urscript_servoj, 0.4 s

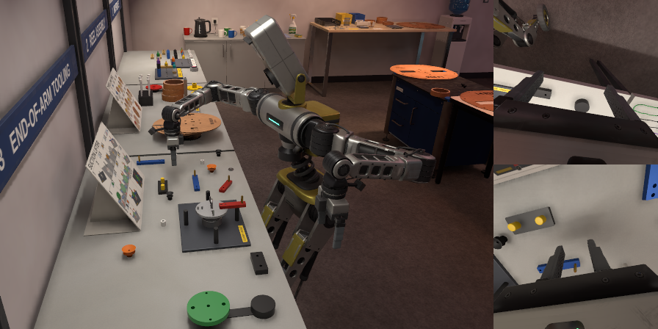R joints 71 78 -79 110 -96 84 48, 381 -369 84, 0 1 -100, -27 -96 -1, 42. L joints 93 121 -81 128 -84 100 -8, 198 470 187, 0 0 -100, 27 96 0, 110. Torso joints 392. Base. Camera 876 1262 877, -42 -80 -43, -89 45 2
servoj([1.2390, 1.3555, -1.3764, 1.9265, -1.6749, 1.4685, 0.8432]) # right
rq_move(157) # right
servoj([1.6234, 2.1052, -1.4073, 2.2321, -1.4611, 1.7516, -0.1413]) # left
rq_move(0) # left
set_torso([0.392])
set_base([0.000, 0.000, 0.0000])

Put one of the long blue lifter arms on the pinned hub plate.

servoj([1.2034, 1.4089, -1.3523, 1.6333, -1.6378, 1.4243, 0.5058]) # right
set_base([0.000, 0.000, -0.0002])
